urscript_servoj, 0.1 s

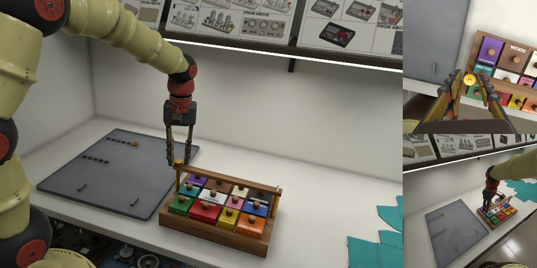R joints -9 -4 26 99 0 59 -35, 512 74 1039, 0 0 -100, 69 -72 0, 32. Torso joints 146. Base. Camera -55 -549 1545, 65 61 -45, 71 -70 6
servoj([-0.1510, -0.0749, 0.4563, 1.7200, -0.0011, 1.0347, -0.6111])
rq_move(192)
set_torso([0.146])
set_base([0.000, 0.000, 0.0000])

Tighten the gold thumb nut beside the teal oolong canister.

rq_move(255)
